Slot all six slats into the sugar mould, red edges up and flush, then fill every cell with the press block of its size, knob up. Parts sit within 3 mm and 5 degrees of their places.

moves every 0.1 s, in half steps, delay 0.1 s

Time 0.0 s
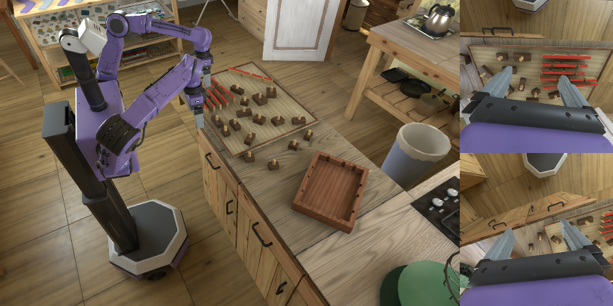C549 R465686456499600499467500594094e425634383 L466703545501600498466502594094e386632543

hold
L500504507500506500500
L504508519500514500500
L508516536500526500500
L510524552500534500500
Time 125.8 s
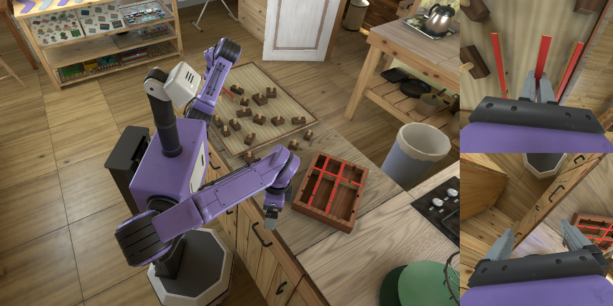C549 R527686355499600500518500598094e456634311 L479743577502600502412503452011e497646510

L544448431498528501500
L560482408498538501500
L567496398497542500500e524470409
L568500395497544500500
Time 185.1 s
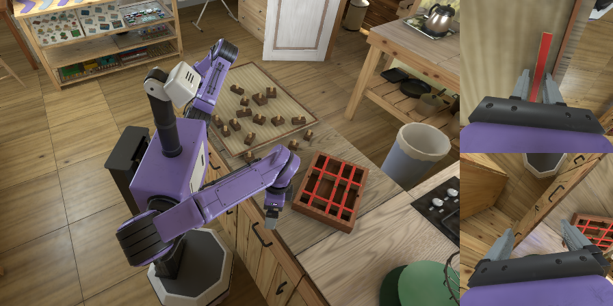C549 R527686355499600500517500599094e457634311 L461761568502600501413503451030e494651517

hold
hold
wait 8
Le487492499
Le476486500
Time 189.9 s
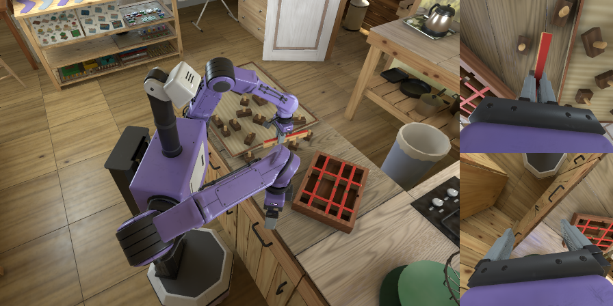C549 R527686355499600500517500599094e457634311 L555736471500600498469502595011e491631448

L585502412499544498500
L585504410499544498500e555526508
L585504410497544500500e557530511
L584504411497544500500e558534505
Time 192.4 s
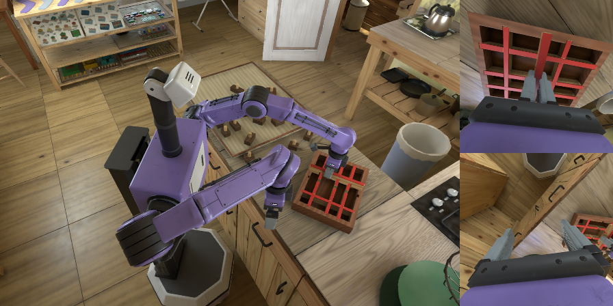C549 R527686355499600500517500599094e457634311 L598739428499600498547502588011e523657446

L502528503
hold
L500502500
hold
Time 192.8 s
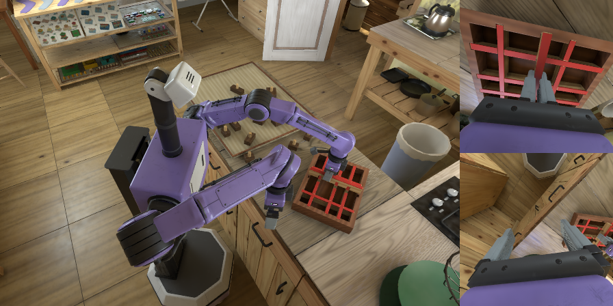C549 R527686355499600500517500599094e457634311 L599744428498600498547503588011e525660446

hold
hold
hold
hold
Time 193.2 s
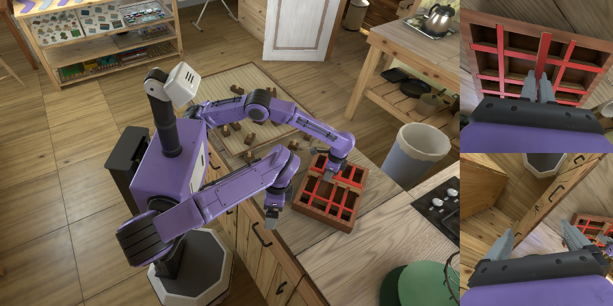C549 R527686355499600500517500599094e457634311 L599744428498600498547503588011e525660446

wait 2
L500502500
L501504502
L501506502
L501508502
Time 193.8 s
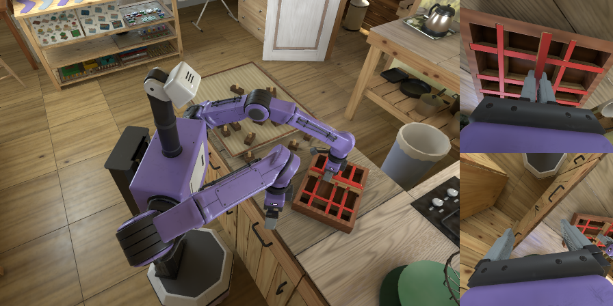C549 R527686355499600500517500599094e457634311 L599745428498600498547503588011e525660446

L503510500
L503510500
L503508500
L500506500
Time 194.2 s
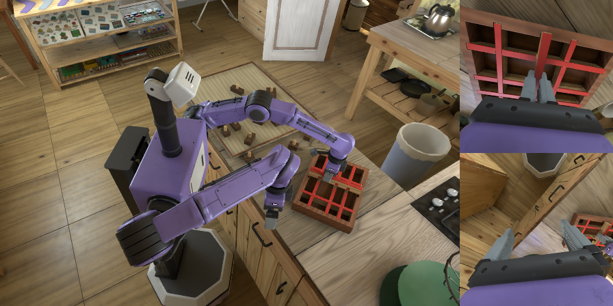C549 R527686355499600500517500599094e457634311 L600746428498600498547503588011e526662446

hold
L498502501500502500500
hold
hold
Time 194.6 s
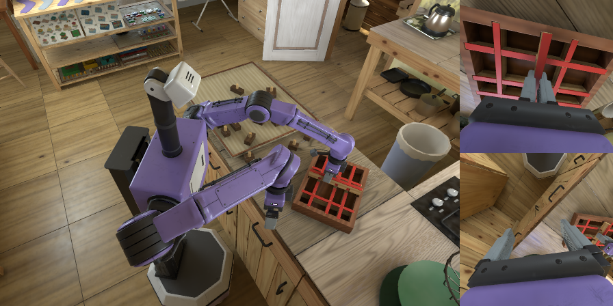C549 R527686355499600500517500599094e457634311 L600747428498600498547503588011e526662446

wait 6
L500500500
L500502500
L500504500
L500506500
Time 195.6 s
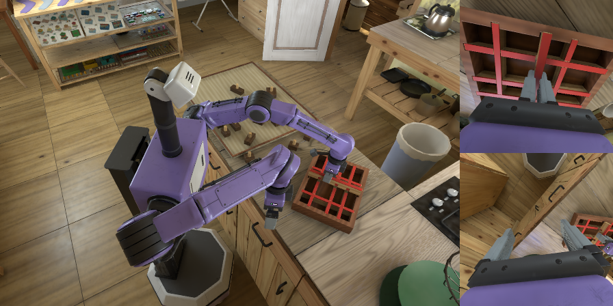C549 R527686355499600500517500599094e457634311 L600747428498600498547503588011e526662446

L500506500
L502506499
L500506500
hold
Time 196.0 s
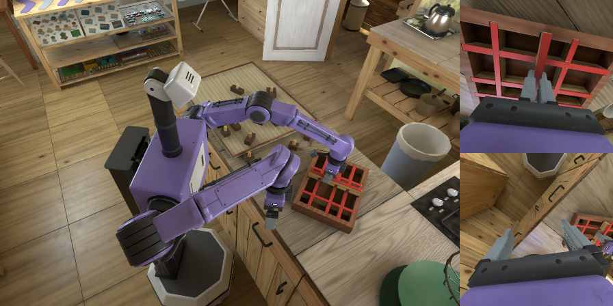C549 R527686355499600500517500599094e457634311 L600749428498600498547503588011e526663446

hold
L500500500
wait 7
L499500498
hold
hold
L500502500
hold
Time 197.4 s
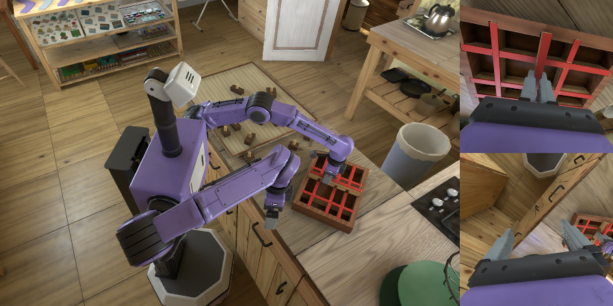C549 R527686355499600500517500599094e457634311 L600749428498600498547503588011e526663446

hold
L500502500
hold
hold
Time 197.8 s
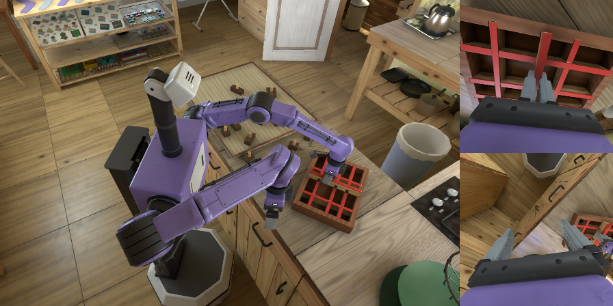C549 R527686355499600500517500599094e457634311 L600750428498600498547503588011e526663446

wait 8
L500502500500498500500
L499502498
L499504498
hold
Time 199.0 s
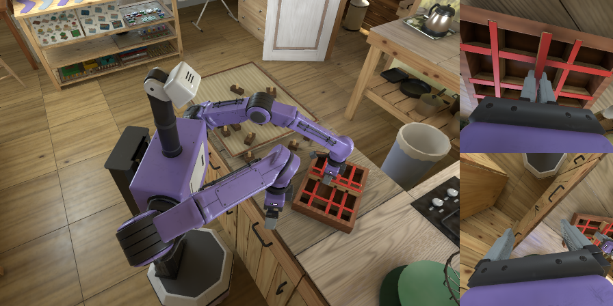C549 R527686355499600500517500599094e457634311 L600750428498600498547503588011e526663446

hold
L500502500
L500502500
hold
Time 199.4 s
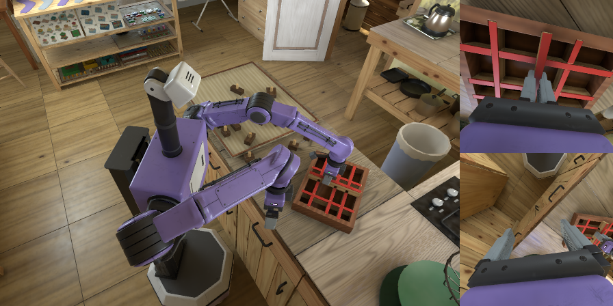C549 R527686355499600500517500599094e457634311 L600751428498600498547503588011e527664446

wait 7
L500502500
hold
L500504500
L500504500
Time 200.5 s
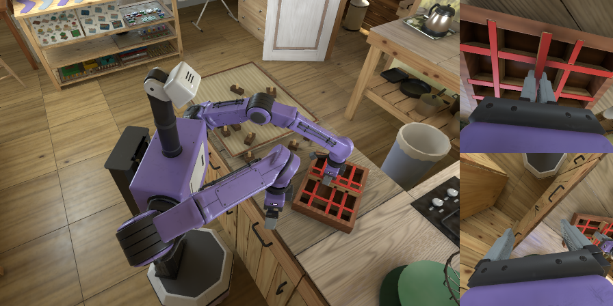C549 R527686355499600500517500599094e457634311 L600751428498600498547503588011e527664446

L500506500
L500506500
L500508500
L500506500
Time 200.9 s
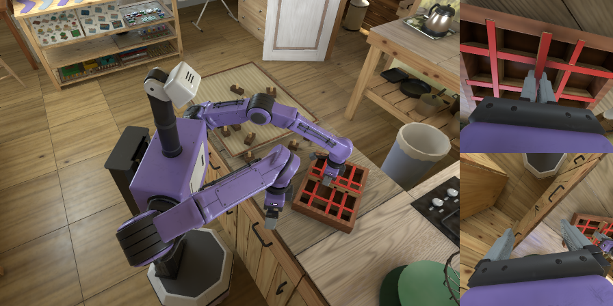C549 R527686355499600500517500599094e457634311 L600752428498600498547503588011e527664446

L500506500
hold
hold
hold
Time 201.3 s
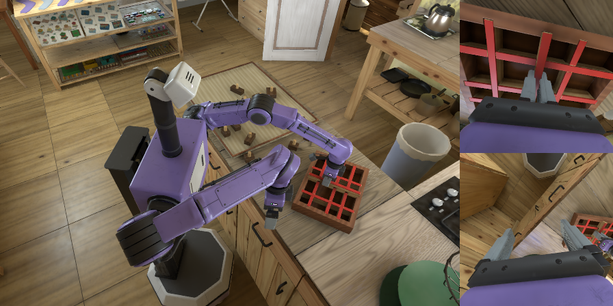C549 R527686355499600500517500599094e457634311 L600753428498600498547503588011e527665445

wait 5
L498500501
hold
L498502501
L500502500
L500504500500502500500
hold
hold
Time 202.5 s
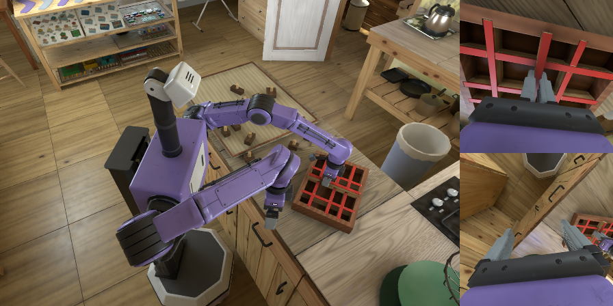C549 R527686355499600500517500599094e457634311 L600754428498600498547503588011e527665445

hold
L498500501
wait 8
L500500500
hold
L500502500
hold
L500502500
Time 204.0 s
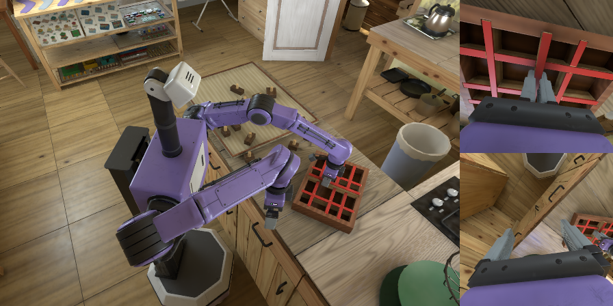C549 R527686355499600500517500599094e457634311 L600754428498600498547503588011e527665446

L500502500
L500502500
L500502500
L500502500
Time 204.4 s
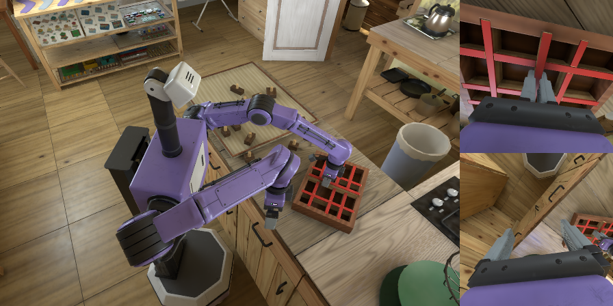C549 R527686355499600500517500599094e457634311 L600755428498600498547503588011e527666445

hold
hold
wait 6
L500502500
L500504500
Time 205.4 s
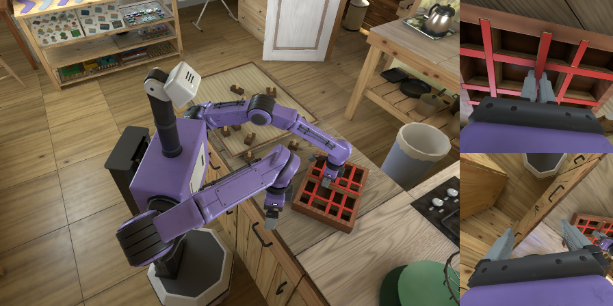C549 R527686355499600500517500599094e457634311 L600755428498600498547503588011e528666445

L500508500
L500510500
L500514500
L499514498
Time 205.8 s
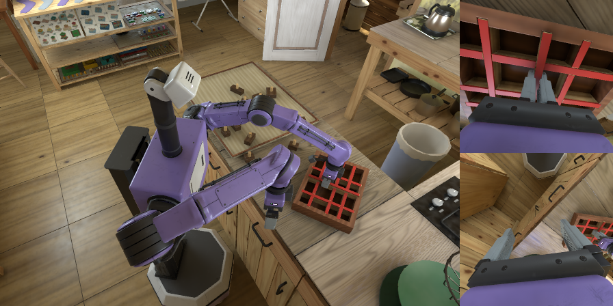C549 R527686355499600500517500599094e457634311 L600756428498600498547503588011e528666445

L500510500
L500506500
hold
hold
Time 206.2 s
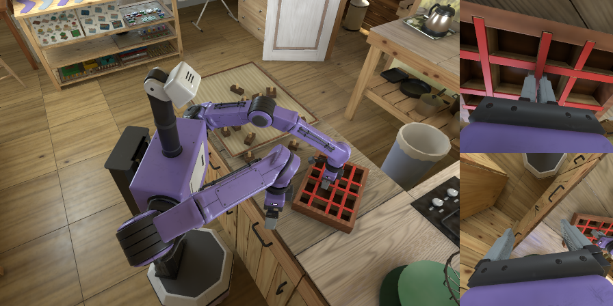C549 R527686355499600500517500599094e457634311 L600758428498600498547503588011e528667445

L498500501
hold
hold
L500500500500500500519
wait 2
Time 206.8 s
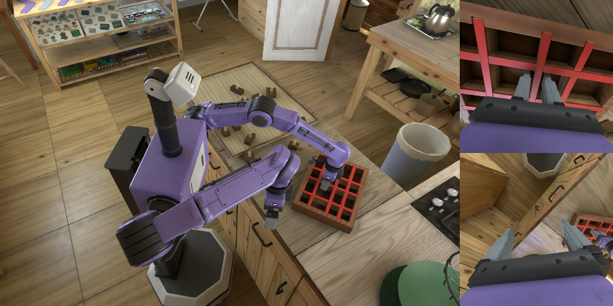C549 R527686355499600500517500599094e457634311 L600759428498600498547503588030e528667445

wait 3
L500478500
L500452500
L497420500500500497500
L493400500500500497503
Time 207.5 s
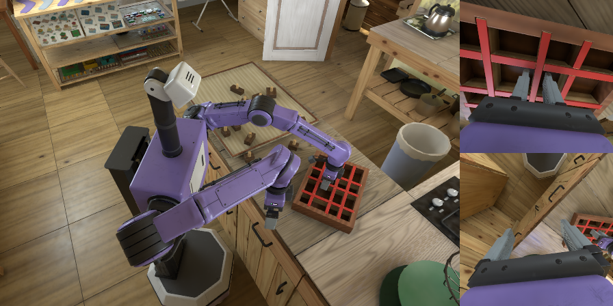C549 R527686355499600500517500599094e457634311 L600757428498600498547503588030e528666445

L487390502e466442500
L481390504500498500504
L480410507
L484432509
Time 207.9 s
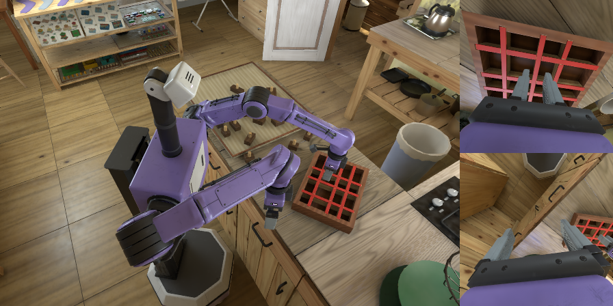C549 R527686355499600500517500599094e457634311 L598738428500600498547502588030e522656446

L490462507
hold
hold
hold
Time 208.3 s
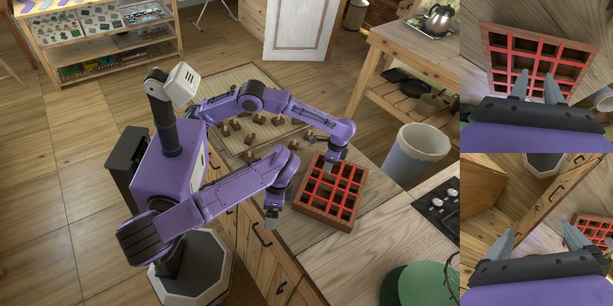C549 R527686355499600500517500599094e457634311 L596729430500600498547502588034e519651447

hold
hold
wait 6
B500500503
B500500512
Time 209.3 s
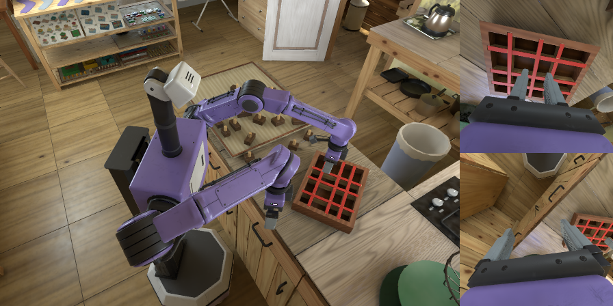C549 R527686355499600500517500599094e457634311 L596729430499600498547502588034e519651447

B500500526
L500500503 B500500541
R502500506 L500500507 B500500554
B500500564
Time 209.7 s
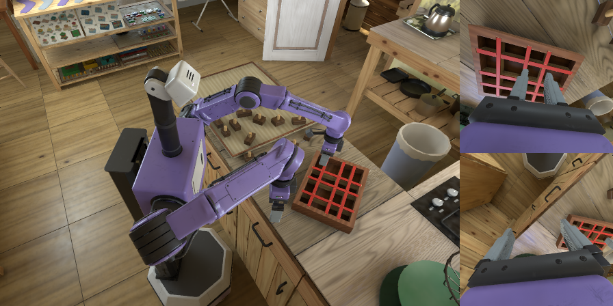C549 R531686362499600500509500600094e463634313 L594729442500600498539502592034e516652452

B500500571
B500500575
L498500501 B500500577
B500500576
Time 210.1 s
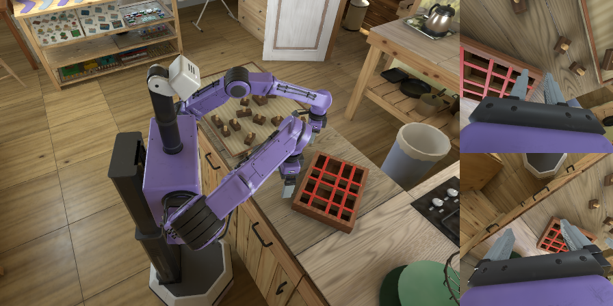C549 R539686383499600500488500599094e482634320 L584729475500600498519502598034e506651467

B500500571
B500500563
B500500553
L499498496 B500500541
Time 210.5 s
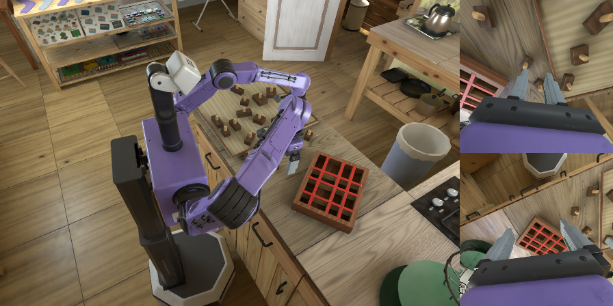C549 R543686404499600499469500595094e500634331 L568729502501600497499503600034e493651480

L501498494 B500500527
B500500512
R501500494 L504500495
hold
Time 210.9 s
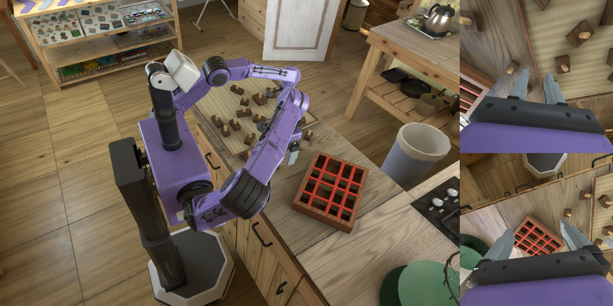C549 R543686411499600499462500593094e507634336 L562729511501600498493502600034e487651484

R500500497
hold
hold
hold
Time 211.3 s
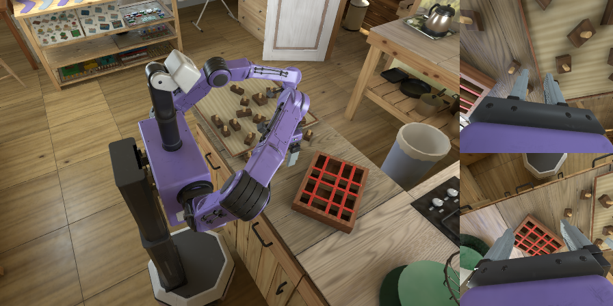C549 R543686410499600500462500593094e506634336 L562729510501600498493502600034e487652484

hold
hold
L477502502500496500500
L451506503500492500500
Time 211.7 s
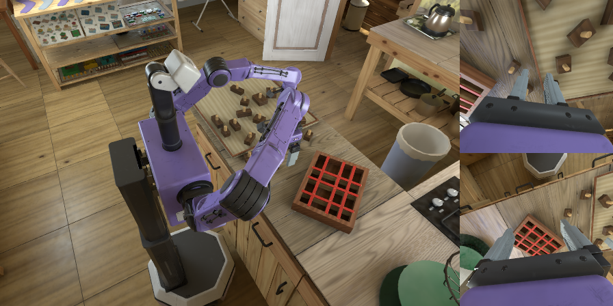C549 R543686410499600500462500593094e506634336 L562729510501600498493502600034e487652484

L415512504500486500500
L390514505500480500500
L376516502500478500500
L372518503500478500500
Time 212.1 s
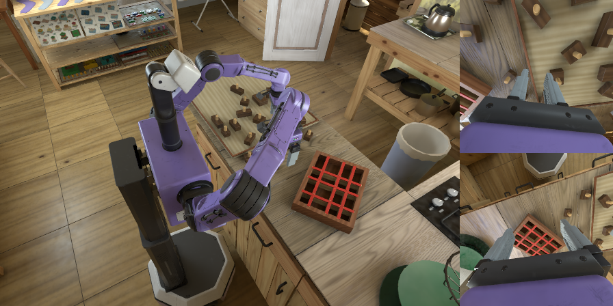C549 R543686410499600499462500593094e506634336 L548731510501600498484502599034e480643481

L370520504498478501500
L369520505500478503500
L367518504500478503500e434462473
L367518504500478503500e436466472
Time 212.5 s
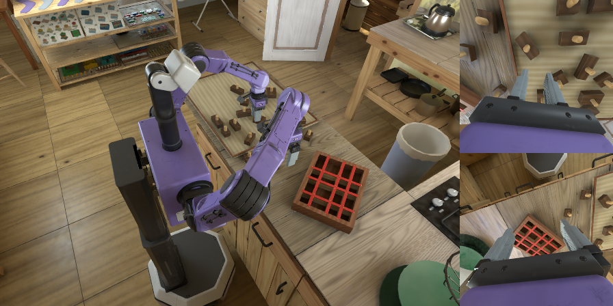C549 R543686410499600499462500593094e506634336 L526735511502600498471502596034e468634477

L369516505498476501500e435470475
L373516507498476501500e441476476
L378526508498478501500e467490457
L389540506500480503500e498502445
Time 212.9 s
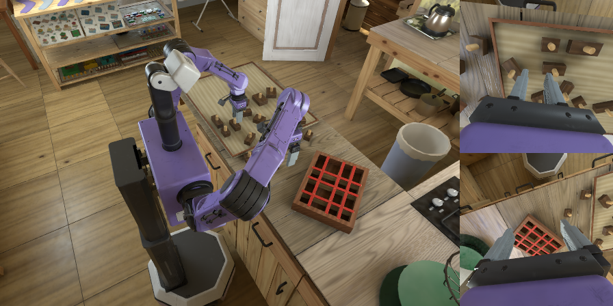C549 R543686410499600500462500593094e506634336 L504737512502600498458503591034e456628473

L424550503e522510465
L461552501e530512494
L487538499501498502500e524508510
Le513504508
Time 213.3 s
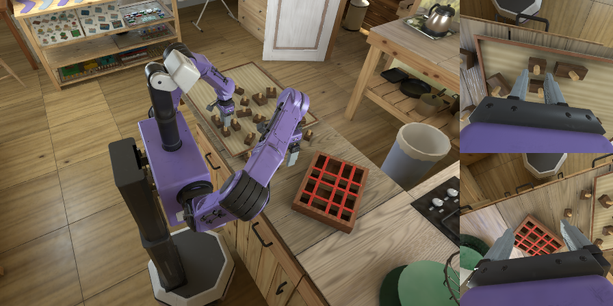C549 R543686410499600500462500593094e506634336 L491746512502600498452503588034e457629468

hold
hold
hold
L502500499
